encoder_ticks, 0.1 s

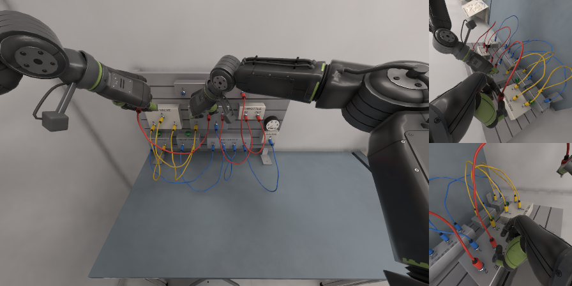R joints 115 14 -104 79 95 -50 -43, 604 30 1167, 67 -20 -71, -2 96 -29, 10, tips 17 29 106, 18 65 108, 6 43 74, -10 40 66, -21 39 60. L joints 129 60 -99 114 95 -63 -40, 493 218 1249, 66 29 -69, -20 96 21, 3, tips 17 -33 106, 18 -58 108, 7 -45 64, -10 -43 57, -21 -41 52. Torso joints 466. Base. Head 0 40. Camera 109 2 1444, 76 0 -65, 0 -100 0
3354,2207,864,2943,3130,1484,1563,10,17,29,106,18,65,108,6,43,74,-10,40,66,-21,39,60,3515,2730,926,3341,3134,1332,1597,3,17,-33,106,18,-58,108,7,-45,64,-10,-43,57,-21,-41,52,466,0,0,2048,2048,2504

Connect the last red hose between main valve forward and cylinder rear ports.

3394,2238,853,3020,3105,1490,1641,11,17,29,106,18,65,108,6,43,74,-10,40,66,-21,39,59,3514,2730,925,3344,3132,1333,1599,0,18,-36,105,19,-54,106,7,-45,64,-10,-43,57,-21,-41,52,468,0,0,2048,2048,2505
